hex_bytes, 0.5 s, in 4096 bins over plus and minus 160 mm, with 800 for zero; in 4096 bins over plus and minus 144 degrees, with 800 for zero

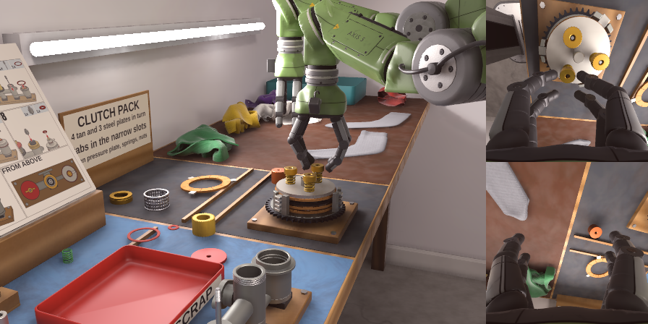R 107 250 1184, -1 100 0, -14 0 -99, 126, tips 18 -74 147, 18 74 147, -18 74 147, -18 -74 147. L 144 286 925, 0 100 -1, -95 0 32, 28, tips 18 22 147, 18 -22 146, -18 -21 146, -18 21 146. Base. Camera 391, 0 29 96, 100 1 0

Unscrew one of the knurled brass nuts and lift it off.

8008008008008008000008008008008008008008008008008008008008797427FF7FC805B61CAD8077DE80080081D80080081C7FF8007ED7FF800800800
